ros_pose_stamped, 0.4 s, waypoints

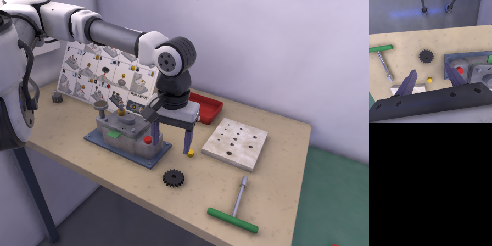R 540 -112 115, 0 0 -100, -16 99 0, 70. Base. Camera 124 -335 517, 74 34 -58, 46 -88 7
pose: {position: {x: 0.5400, y: -0.1122, z: 0.1150}, orientation: {x: -0.079, y: 0.997, z: -0.001, w: 0.001}}
gripper: {position: 0.0703}
base: {forward: 0.0000, left: 0.0000, turn_left: 0.000}

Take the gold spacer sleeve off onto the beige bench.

pose: {position: {x: 0.5608, y: -0.0370, z: 0.1639}, orientation: {x: -0.037, y: 0.999, z: -0.002, w: -0.001}}
gripper: {position: 0.0438}
